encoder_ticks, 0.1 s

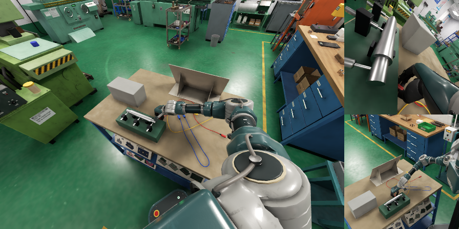R joints 49 51 -78 88 38 -36 42, 586 -209 16, 3 1 -100, 97 24 3, 10, tips 15 31 125, 24 57 126, 7 56 125, -10 40 62, -21 40 56. Torso joints 825. Base. Head -30 52. Camera 118 -42 689, 53 -30 -79, -50 -87 0
2610,2629,1161,3045,2482,1638,2525,10,15,31,125,24,57,126,7,56,125,-10,40,62,-21,40,56,825,0,0,2048,1707,2640

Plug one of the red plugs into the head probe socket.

2609,2628,1161,3044,2480,1639,2525,0,17,47,121,22,49,123,6,49,122,-10,40,59,-21,40,54,825,0,0,2048,1709,2640
